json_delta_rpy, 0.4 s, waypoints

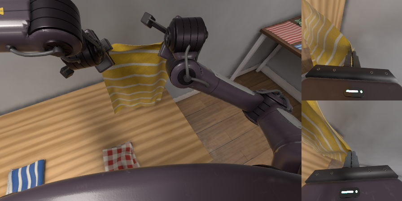R 553 -108 1288, 78 -1 -62, 55 -45 70, 2. L 552 116 1267, 79 0 -62, 55 46 70, 3. Base. Head -6 57. Camera 126 -7 1593, 54 -5 -84, -10 -100 0

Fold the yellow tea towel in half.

{"right": {"position": {"x": -0.1, "y": -0.1, "z": 0.2}, "rotation": {"roll": 0.0, "pitch": -0.1, "yaw": 0.0}, "grip": 0.00}, "left": {"position": {"x": 0.0, "y": 0.1, "z": 0.1}, "grip": 0.05}, "base": {"forward": -0.1, "left": 0.1, "turn_left": 0.0}}
